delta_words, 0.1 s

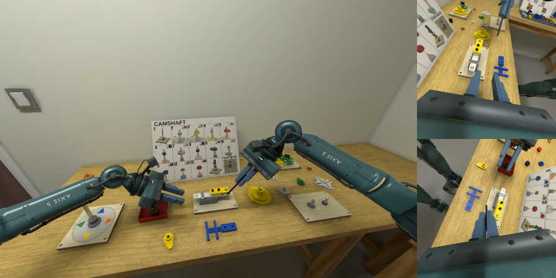R 104 332 342, -56 82 -6, -59 -35 73, 4. L -96 392 330, 84 53 12, 15 0 -99, 26. Base. Camera 1315, 0 46 89, 100 0 0

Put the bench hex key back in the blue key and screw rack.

R right 1 down 2 near 3 tipaway 4 ccw 6 tipleft 2 close 4 L right 1 B500500500
